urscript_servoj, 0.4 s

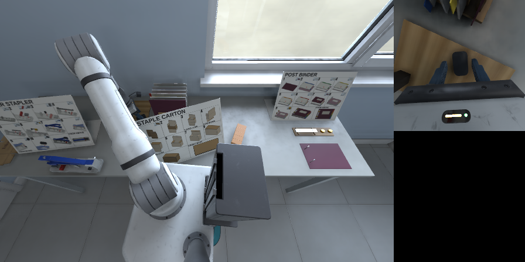R joints 53 52 98 -28 34 117, 346 -478 46, -22 -14 -97, -55 83 0, 53. Torso joints 556. Base. Head -85 58. Camera -70 81 793, 5 -53 -85, -100 -9 0
servoj([0.9274, 0.9077, 1.7062, -0.4803, 0.5961, 2.0386])
rq_move(133)
set_torso([0.556])
set_base([0.000, 0.000, 0.0000])
set_head([-1.4833, 1.0106])

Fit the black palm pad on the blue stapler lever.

servoj([0.9266, 0.9358, 1.7043, -0.5014, 0.5710, 2.0530])
set_base([0.000, 0.000, -0.0001])
